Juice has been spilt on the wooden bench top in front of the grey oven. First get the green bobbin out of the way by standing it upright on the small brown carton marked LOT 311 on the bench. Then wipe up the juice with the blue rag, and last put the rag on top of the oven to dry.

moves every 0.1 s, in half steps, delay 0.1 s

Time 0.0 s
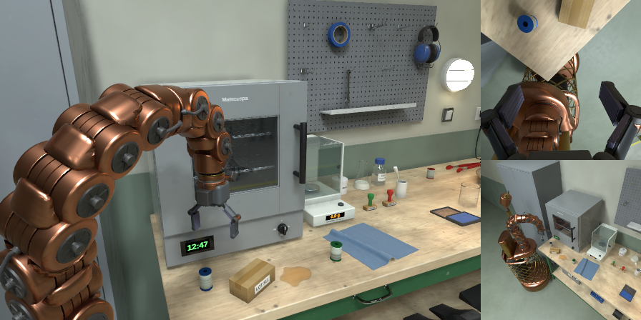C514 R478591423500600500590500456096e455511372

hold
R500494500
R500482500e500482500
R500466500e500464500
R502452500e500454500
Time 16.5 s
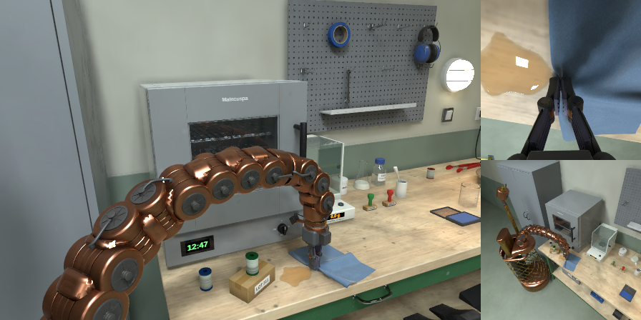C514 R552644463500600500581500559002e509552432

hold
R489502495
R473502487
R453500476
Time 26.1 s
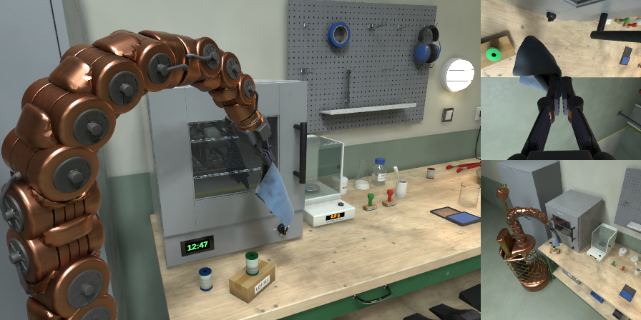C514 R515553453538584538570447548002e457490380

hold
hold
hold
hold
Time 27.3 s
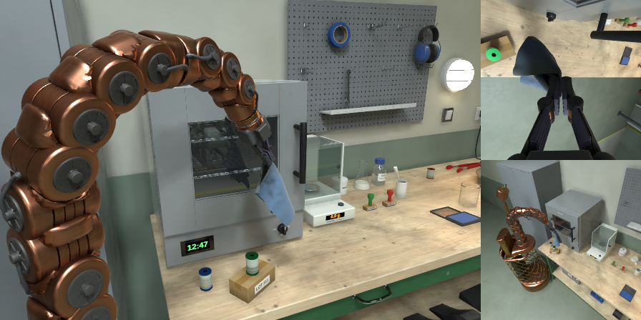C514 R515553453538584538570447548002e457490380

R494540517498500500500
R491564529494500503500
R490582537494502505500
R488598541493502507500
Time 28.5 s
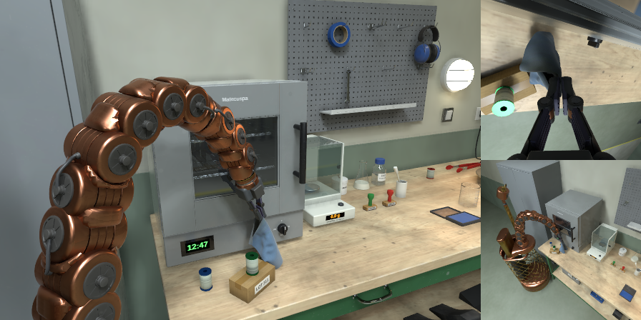C514 R511609472527594522576465555002e469512418

R525594493489500513500
R527596491489500513500
R531592489489500513500
R540582482491500511500
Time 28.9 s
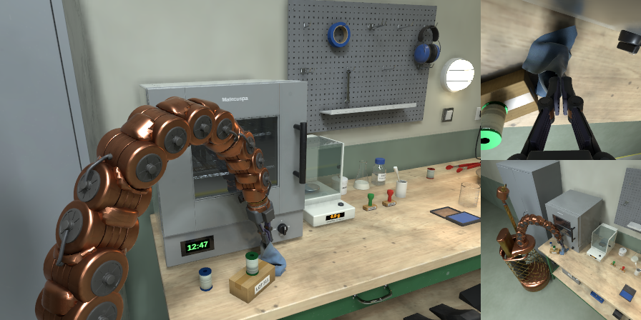C514 R517629470517597514579478557002e483526424

R554564477493500509500
R565538469495500507500
R573514465496500502500
R577502462498500500500
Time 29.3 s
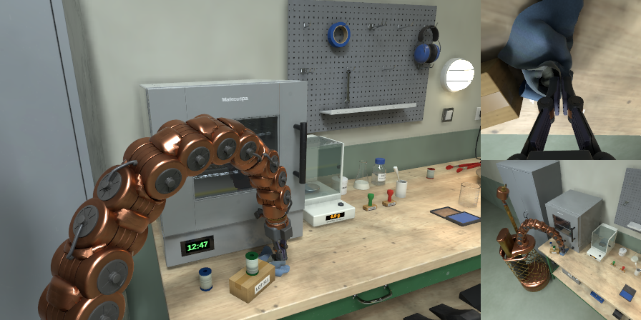C514 R528638465512599511580484558002e493534424

R577494464498500500500
R563472466
R548444473502500496500
R524416482503500494500
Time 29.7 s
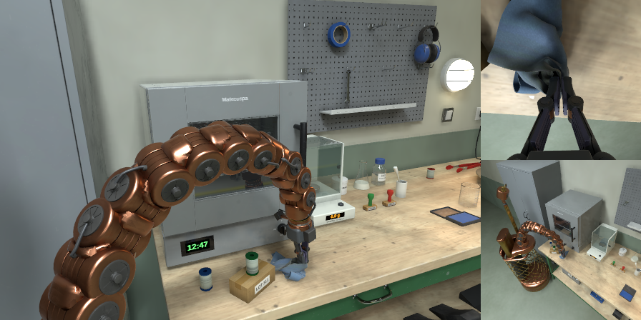C514 R544632457512599511580484558002e502535416

R505400487505500493500
R493392493505500491500
R489390495507500491500
R480392496507500493500
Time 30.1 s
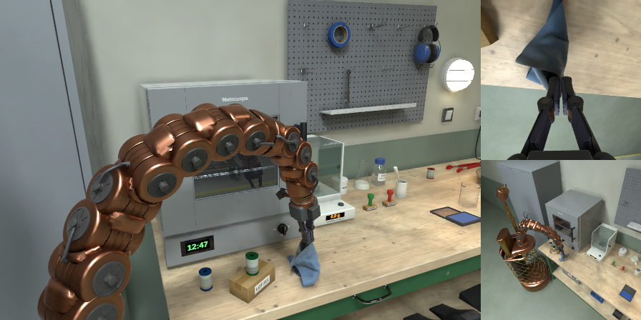C514 R544613455518597515579477557002e497524410

R471392495509500491500
R461396496511500491500
R453398497513500491500
R445402495513500491500
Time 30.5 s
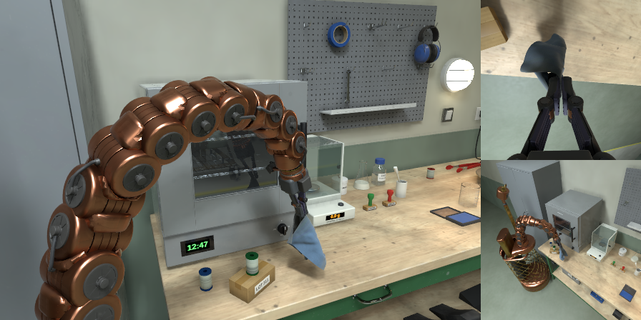C514 R536588454526594523576465555002e483507398

R441404496513500489500
R441406498513500489500
R441404498513498491500
R443408498513498491500
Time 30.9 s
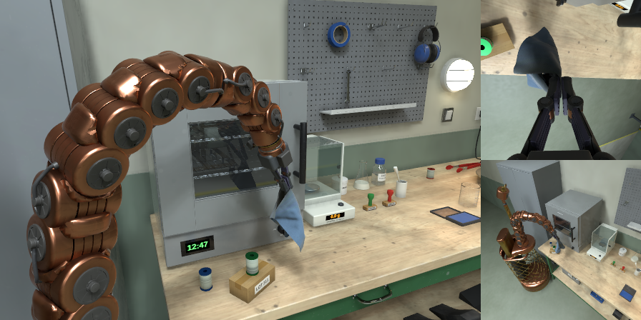C514 R524567453534589532573454551002e468495387

R448418499511500491500
R460438500509500493500
R472458501506500495500
R488480501
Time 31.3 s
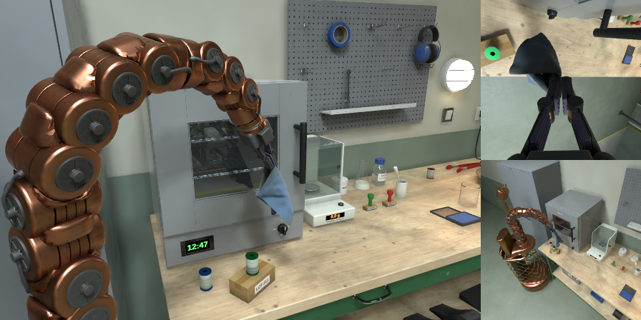C514 R516554452539584537570447548002e457490381

R496492500
hold
R500500500502500500500
hold
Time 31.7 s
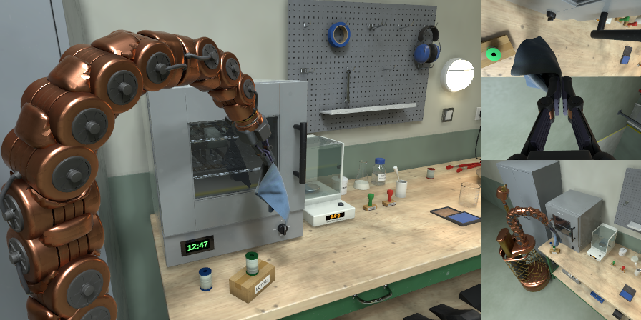C514 R515553453539584538570446547002e456490381

hold
hold
hold
hold
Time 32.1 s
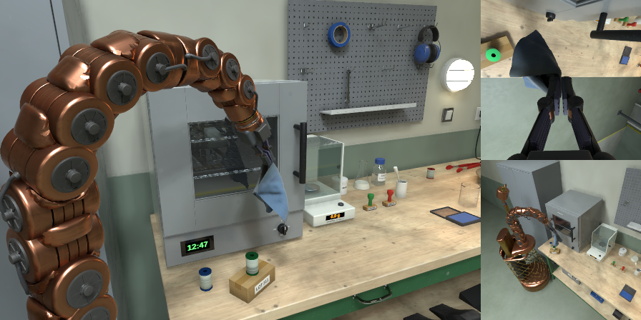C514 R515553453539584538570446547002e456490380

hold
hold
hold
hold
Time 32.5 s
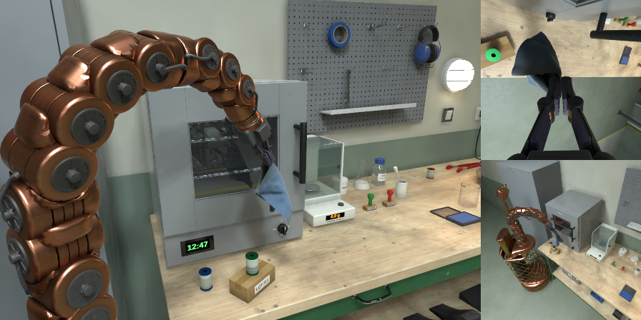C514 R515553453539584538570446547002e456490380

hold
hold
hold
hold
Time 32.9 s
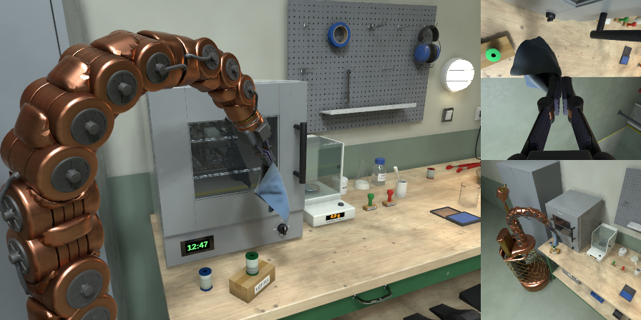C514 R515553453539584538570446547002e456490380

hold
hold
hold
hold
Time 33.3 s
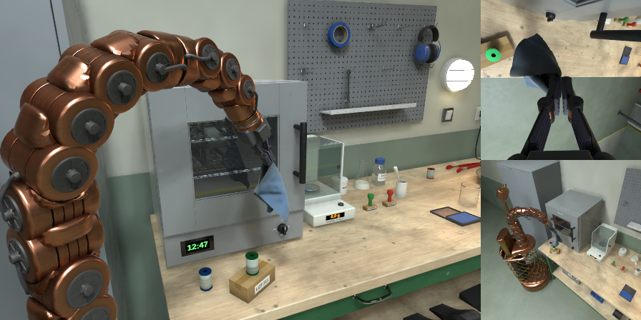C514 R515553453539584538570446547002e456490380

hold
hold
hold
hold
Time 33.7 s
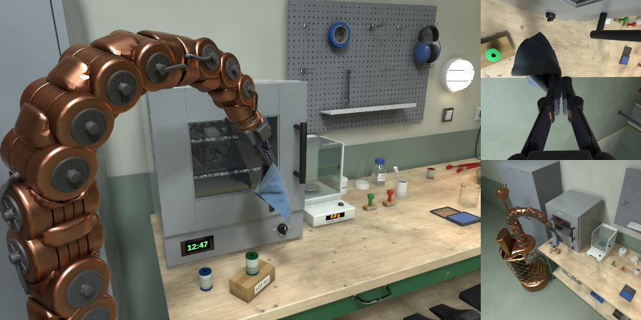C514 R515553453539584538570446547002e456490380

hold
hold
hold
hold
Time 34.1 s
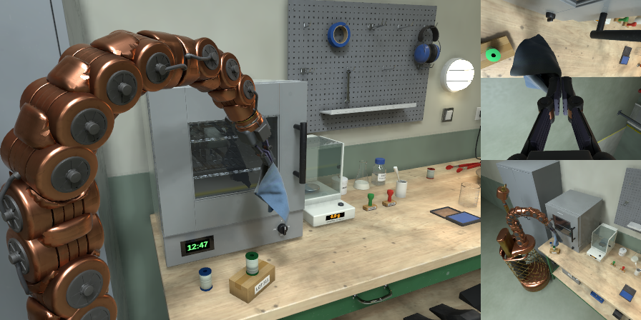C514 R515553453539584538570446547002e456490380

hold
hold
hold
hold
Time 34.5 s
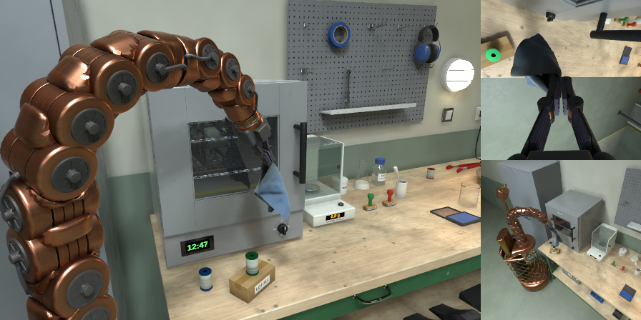C514 R515553453539584538570446547002e456490380

hold
hold
hold
hold
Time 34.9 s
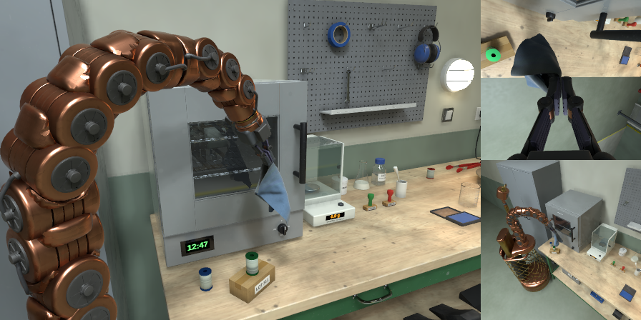C514 R515553453539584538570446547002e456490380

hold
hold
hold
hold
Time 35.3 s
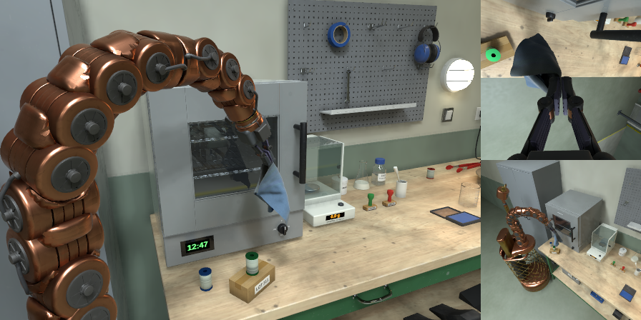C514 R515553453539584538570446547002e456490380

hold
hold
hold
hold
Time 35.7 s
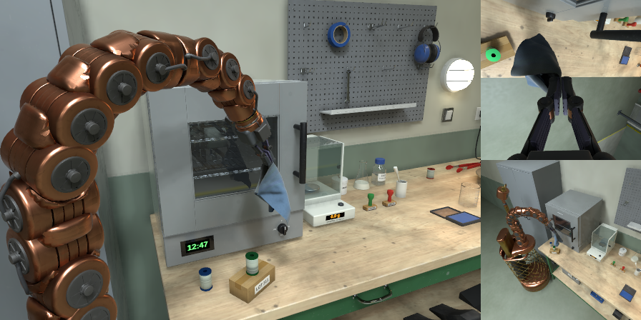C514 R515553453539584538570446547002e456490380

hold
hold
hold
hold
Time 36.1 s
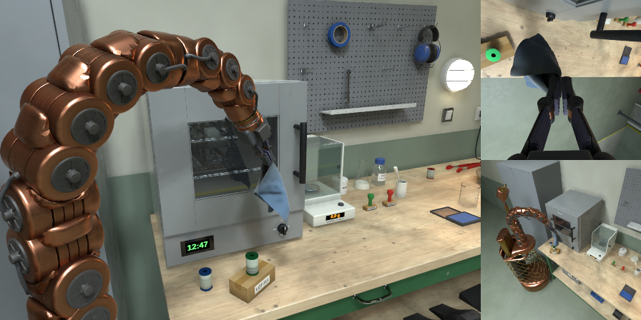C514 R515553453539584538570446547002e456490380

hold
hold
hold
hold
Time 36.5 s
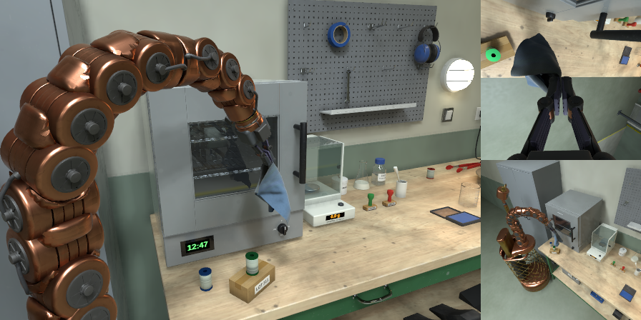C514 R515553453539584538570446547002e456490380

R498478502504498496500
R498454504507498489500
R497424508512496483500
R497404512516494480500
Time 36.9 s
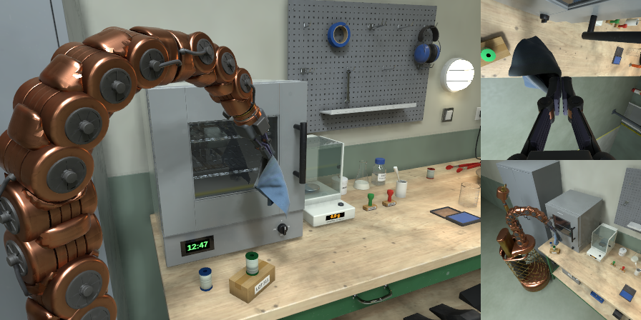C514 R515544453544579543565439546002e453487378

R495392513518494478500
R495390515520496476500
R495386515520494474500
R497384512520494474500
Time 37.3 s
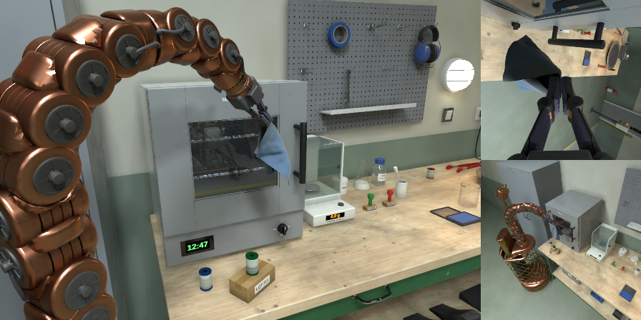C514 R514520456554565554552424539002e446483373

R497384512520494476500
R495386513522494476500
R493386515522494474500
R494384517522494474500
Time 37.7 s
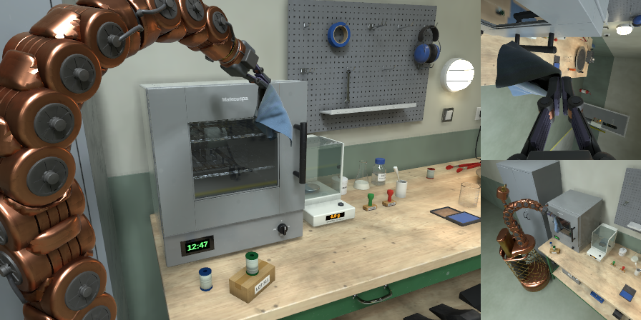C514 R513496459561546564536411529002e441480370

R490386525522492474500
R485394536520490476500
R473404551520488478500
R464416568520486478500
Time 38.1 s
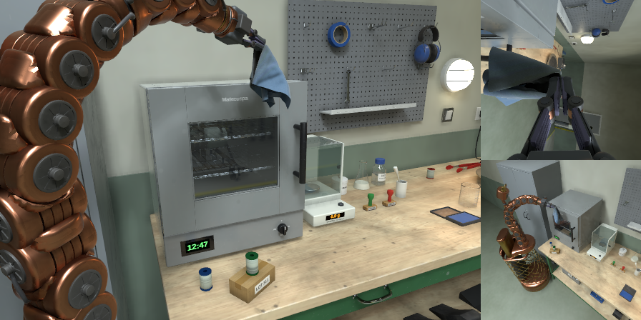C514 R509473466563526573519404518002e440478372

R456440585518484480500
R451464597515482486500
R450488601511480491500
R448500602509480493500
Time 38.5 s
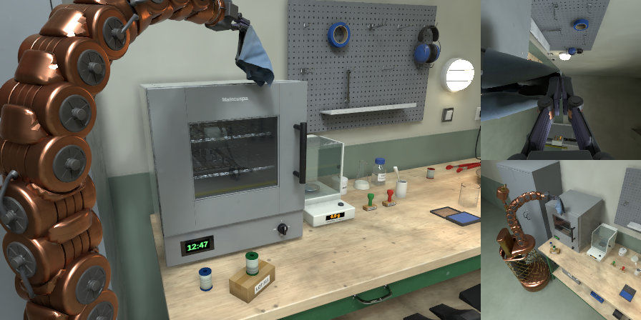C514 R499464485555513582507401510002e440479383

R446512602508480495500
R446520604506480497500
R448522606504480498500
R448522602504480498500
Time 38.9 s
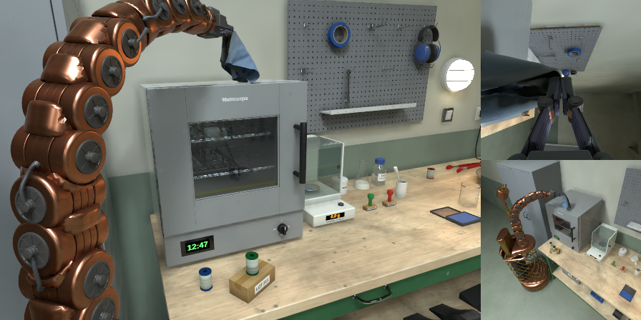C514 R488466506544508590504400507002e441482397

R447530592500482500500
R451536575494484503500
R460546540486488505500
R471560507477492508500
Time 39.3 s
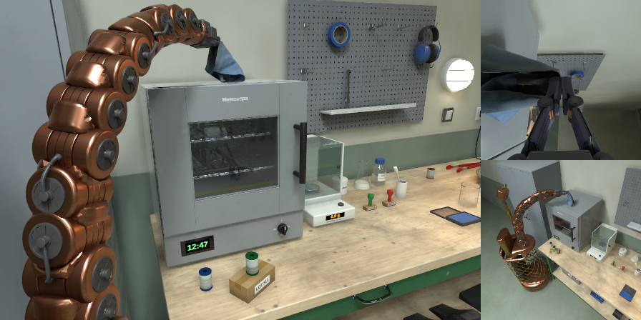C514 R479471521534511593504401510002e441485407

R478566478469496511500
R482568464463498512500
R486568459463500512500
R486560461465500511500
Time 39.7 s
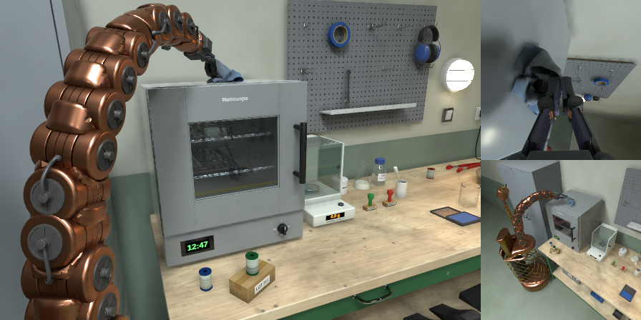C514 R474487515530535589511407534002e440484404

R491548471471500511500
R494532480481500508500
R497514488490500503500
hold
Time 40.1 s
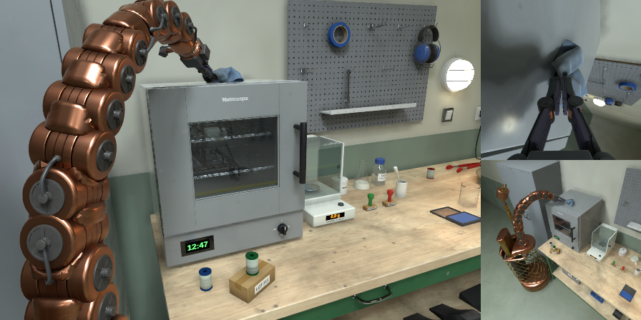C514 R472494510528549583516413547002e440483403

hold
hold
hold
R502500500500500500528
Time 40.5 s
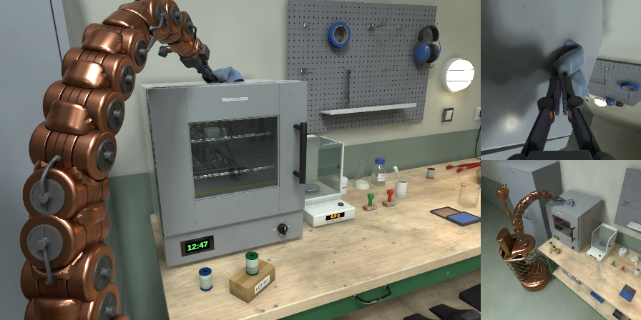C514 R472494510528550582515413547002e440483404

hold
hold
hold
hold
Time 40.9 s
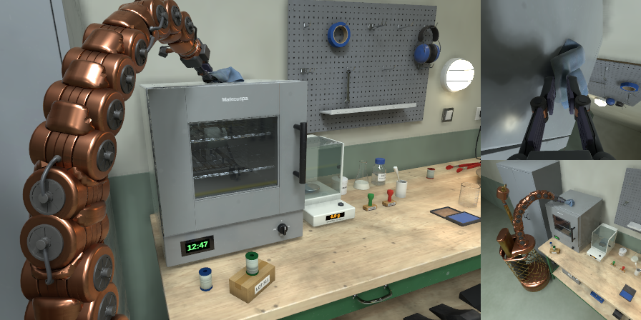C514 R472494510528550582515413547024e440483404

hold
R500498498500500500508
R494488482
R489476465500500500526
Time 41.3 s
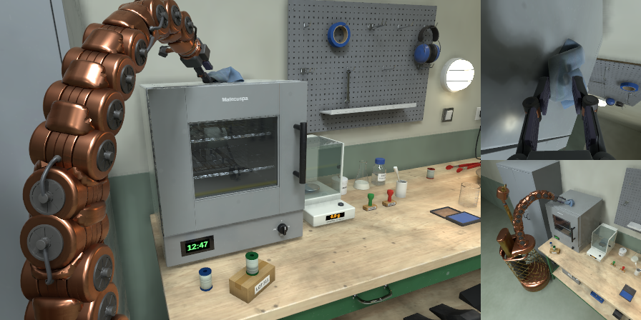C514 R472494510528550582516413547030e440483404

R480460440
R474448424500500500540
R472444416498500500540
R472450422498500502540
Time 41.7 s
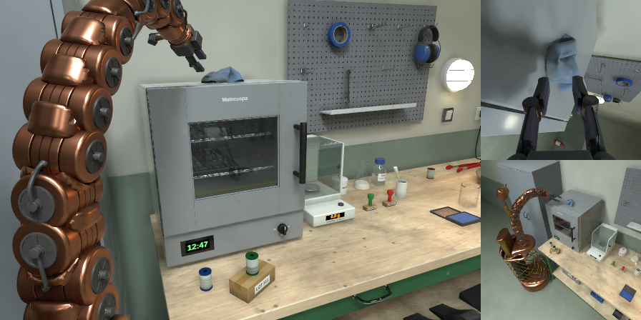C514 R468485496528549583515413547033e437479393

R478460440498500502540
R486474459498500500536
R494490482
hold
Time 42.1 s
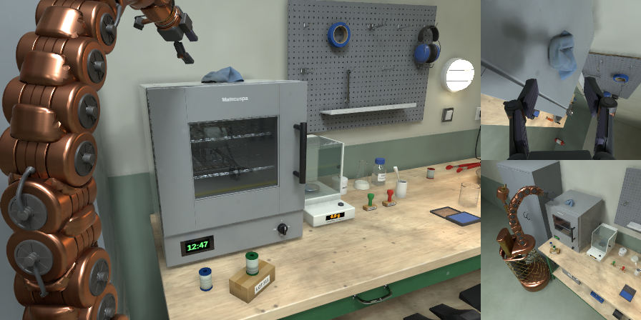C514 R464478485528550582516413547065e434476383

hold
R500500502
hold
hold
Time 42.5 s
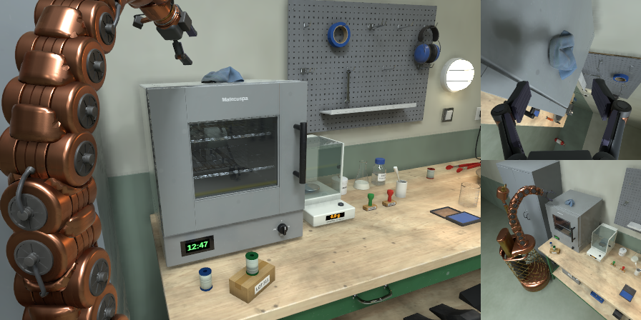C514 R463477484528550582516413547080e434476383

hold
hold
hold
hold
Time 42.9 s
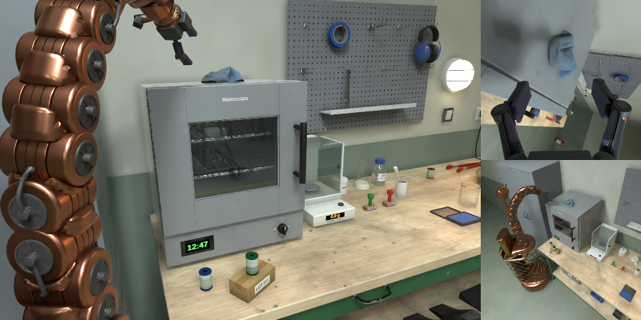C514 R463478484528550582516413547080e434476383

hold
hold
hold
hold
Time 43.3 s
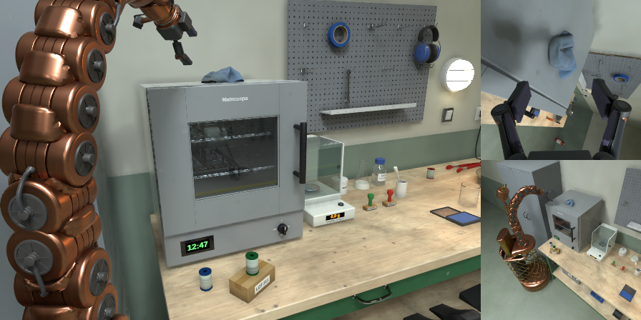C514 R463478484528550582516413547080e434476383

hold
hold
hold
hold
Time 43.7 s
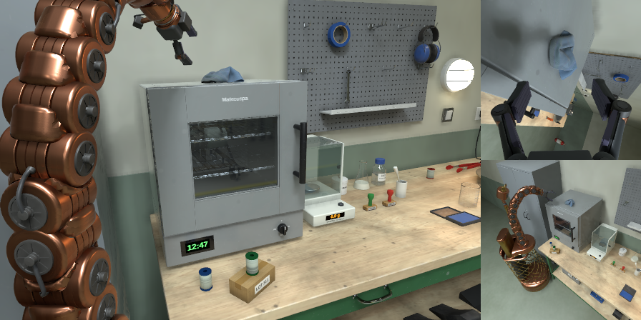C514 R463478484528550582516413547080e434476383

hold
hold
hold
hold
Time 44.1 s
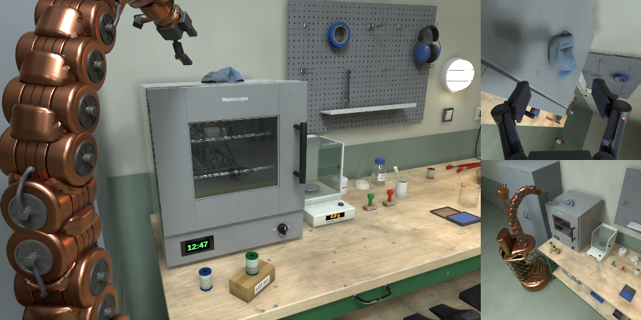C514 R463478484528550582516413547080e434476383

done
